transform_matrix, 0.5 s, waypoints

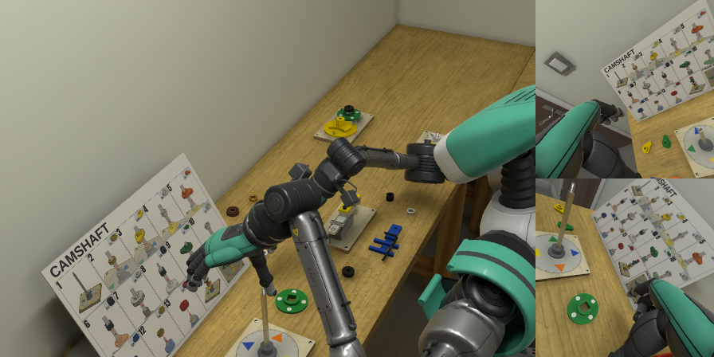R 489 116 111, 0 0 -100, 73 68 -1, 72, tips 15 -12 123, 16 105 124, 6 43 74, -10 40 66, -21 39 60. L 408 433 303, 0 0 -100, -97 -26 0, 96, tips 15 12 123, 21 -106 124, 4 -106 125, -13 -107 122, -28 -104 102. Base. Camera -103 1050 1059, 47 -67 -57, -83 -55 -4
right matrix: -0.679 0.734 -0.005 0.489 0.734 0.679 -0.005 0.116 0.000 -0.007 -1.000 0.111; gripper: 0.072; thumb: 0.015 -0.012 0.123; index: 0.016 0.105 0.124; middle: 0.006 0.043 0.074; ring: -0.010 0.040 0.066; little: -0.021 0.039 0.060
left matrix: 0.260 -0.966 0.001 0.408 -0.966 -0.260 -0.002 0.433 0.002 -0.001 -1.000 0.303; gripper: 0.096; thumb: 0.015 0.012 0.123; index: 0.021 -0.106 0.124; middle: 0.004 -0.106 0.125; ring: -0.013 -0.107 0.122; little: -0.028 -0.104 0.102
base: 0.000 0.000 0.000

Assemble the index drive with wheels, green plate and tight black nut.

right matrix: -0.765 0.644 -0.007 0.473 0.644 0.765 0.004 0.170 0.008 -0.001 -1.000 0.059; index: 0.016 0.106 0.124; little: -0.021 0.039 0.059
left matrix: 0.260 -0.966 0.001 0.408 -0.966 -0.260 -0.002 0.433 0.003 -0.001 -1.000 0.303
